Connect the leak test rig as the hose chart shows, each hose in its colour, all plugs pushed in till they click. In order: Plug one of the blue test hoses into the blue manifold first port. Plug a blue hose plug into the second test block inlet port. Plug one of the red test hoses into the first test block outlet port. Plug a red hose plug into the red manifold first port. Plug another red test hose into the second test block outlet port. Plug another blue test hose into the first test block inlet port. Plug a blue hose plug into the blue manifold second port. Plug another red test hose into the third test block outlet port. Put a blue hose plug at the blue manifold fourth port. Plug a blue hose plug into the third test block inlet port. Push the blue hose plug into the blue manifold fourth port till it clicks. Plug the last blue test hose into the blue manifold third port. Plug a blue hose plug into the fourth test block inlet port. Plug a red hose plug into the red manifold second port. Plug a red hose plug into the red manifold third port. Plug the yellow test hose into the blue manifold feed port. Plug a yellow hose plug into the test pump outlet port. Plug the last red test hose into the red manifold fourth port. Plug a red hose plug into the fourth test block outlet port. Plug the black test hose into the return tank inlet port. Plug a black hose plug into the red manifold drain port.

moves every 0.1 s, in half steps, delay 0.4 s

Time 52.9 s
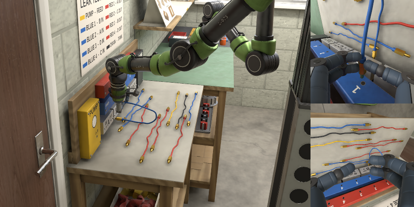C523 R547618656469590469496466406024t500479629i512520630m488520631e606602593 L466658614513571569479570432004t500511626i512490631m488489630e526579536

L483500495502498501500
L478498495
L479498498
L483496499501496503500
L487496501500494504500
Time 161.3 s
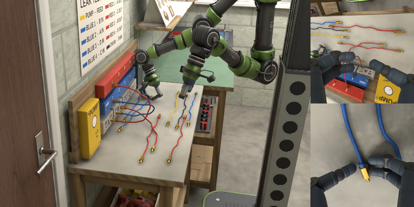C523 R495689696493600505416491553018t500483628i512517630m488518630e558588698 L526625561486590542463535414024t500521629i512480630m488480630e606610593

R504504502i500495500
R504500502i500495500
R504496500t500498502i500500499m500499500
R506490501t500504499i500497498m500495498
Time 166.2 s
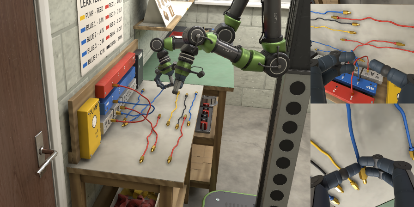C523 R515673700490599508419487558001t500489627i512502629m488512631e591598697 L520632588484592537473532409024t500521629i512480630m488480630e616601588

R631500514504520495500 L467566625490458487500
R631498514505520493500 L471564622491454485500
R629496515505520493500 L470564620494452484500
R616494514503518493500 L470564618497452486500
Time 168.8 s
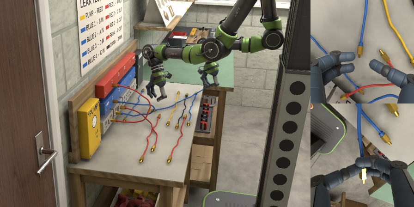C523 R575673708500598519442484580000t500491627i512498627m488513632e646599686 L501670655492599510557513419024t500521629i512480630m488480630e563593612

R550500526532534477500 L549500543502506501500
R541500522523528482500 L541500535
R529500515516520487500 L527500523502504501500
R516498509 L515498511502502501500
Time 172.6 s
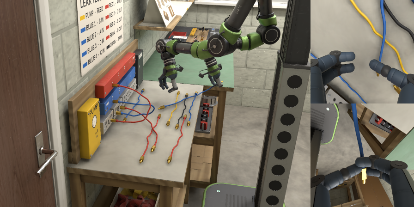C523 R587673716528587540464471589000t500491627i512498627m488513632e649600717 L517671685491599513553515417024t500521629i512480630m488480630e573595634

L479520428495490496500
L486514442495492496500
L491508461
L496502479
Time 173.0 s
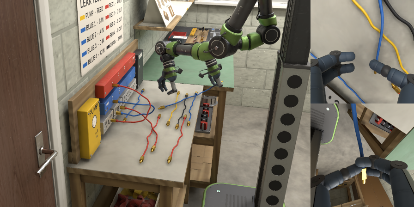C523 R587673716528587540464471589000t500491627i512498627m488513632e649600717 L515673680490599513555516418024t500521629i512480630m488480630e574596631

hold
hold
hold
hold
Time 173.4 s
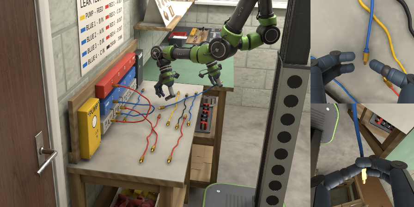C523 R587673716528587540464471589000t500491627i512498627m488513632e649600717 L512676669492599510559513421024t500521629i512480630m488480630e573597627

hold
L501500498
L499500497
hold
L501498498
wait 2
L504534502493498495500
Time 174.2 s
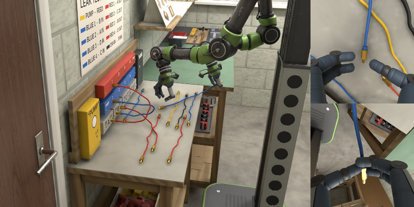C523 R587673716528587540464471589000t500491627i512498627m488512632e649600717 L512676668492599510560513421024t500521629i512480630m488480630e573597627

L507564505489498491500
L505572504
L504556502
L503536499
L504522500
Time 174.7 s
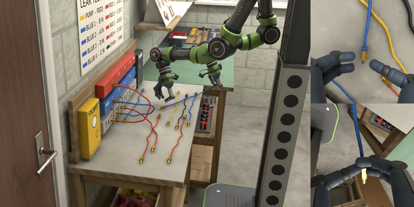C523 R587673716528587540464471589000t500491627i512498627m488512632e649600717 L512679668493599508560510421024t500521629i512480630m488480630e572596628

L504512500500500500500
L504510502t500501502
Lt500502503
Lt500499503i500504500m500504500
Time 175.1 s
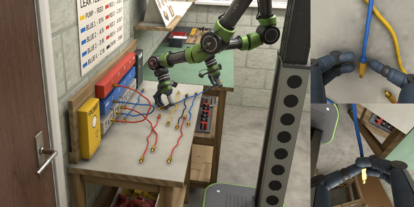C523 R587673716528587540464471589000t500491627i512498627m488512632e649600717 L512688669496600504561506421023t500520628i512480630m488480630e565592633

Li500505500
Lt500498502i500505500m500504500
Lt500498502i500505500m500504500
Lt500498502i500505500m500504500
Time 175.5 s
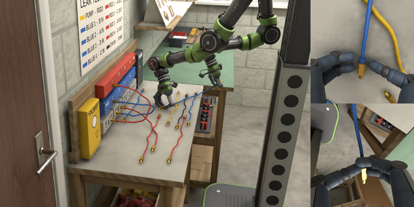C523 R587673715528587540464471589000t500491627i512498627m488512632e649599717 L512688669497600504561505421022t500519627i512480630m488480630e563591635

Lt500498502i500505500m500504500
Lt500503502i500505500m500499500
L502504501t500501501i500501499m500501499
L502502501t500495498i500504497m500505497
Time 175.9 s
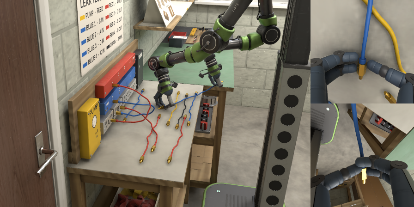C523 R587673716528587540464471589000t500491627i512498627m488512632e649600717 L512688669497600504561505421014t500516627i512486630m488485630e563591635

L503498499t500489495i500507495m500510495
L503490499t500488494i500509495m500510495
L504480500i500509495
L508472501t500492496i500509496m500508497
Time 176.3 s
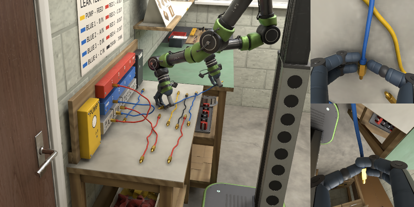C523 R587673716528587540464471589000t500491627i512498627m488512632e649600717 L512688669496600504561505421012t500516627i512489631m488485630e563591635

L513456501t500496499i500507497m500506498
L514446502
L511454500t500495498m500506497
Lt500493497i500509495m500507496
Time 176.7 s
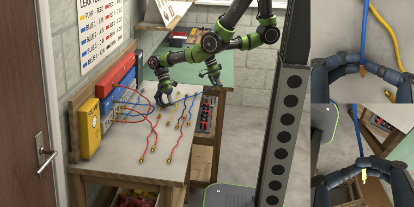C523 R587673716528587540464471589000t500491627i512498627m488512632e649600717 L512687669496600504561506421005t500511625i512490630m488489629e565592634

L503492499t500494498i500508496m500507497
hold
hold
Lt500494497
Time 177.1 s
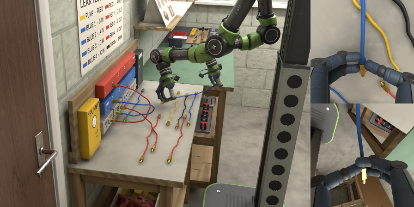C523 R587673716528587540464471589000t500491627i512498627m488512632e649600717 L514679670496600504561506421005t500512626i512490631m488489630e570595631

R500498500500496500500 L503496497503500503500
R495496502499490502500 L507492494507500505500
R487492505498480506500 L514484489511500509500
R478488510497466507500 L523474482515500515500
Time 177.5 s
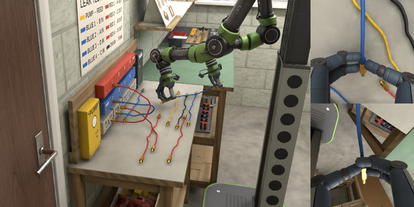C523 R587673716528587540464471589000t500491627i512498627m488512632e649600717 L514679670496600504561506421005t500512627i512490631m488489630e570595630

R471482516493452510500 L534464473518498519500
R463478521493440512500 L541454466522496520500
R459474524494436515500 L547448462521496518500t500493497i500509495m500508496
R454472526495436515500 L551446463519494517500t500492496i500510494m500509495
